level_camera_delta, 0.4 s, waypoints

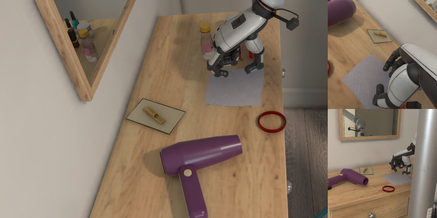R 86 722 833, -1 100 0, -100 -1 -7, 27, tips 23 33 155, 24 100 156, 9 62 105, -14 57 94, -31 56 85. Camera 1664, -12 70 71, 98 17 0

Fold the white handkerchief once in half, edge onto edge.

R498543499500501499501t500500500i500500500m500500499r500500500l500500500
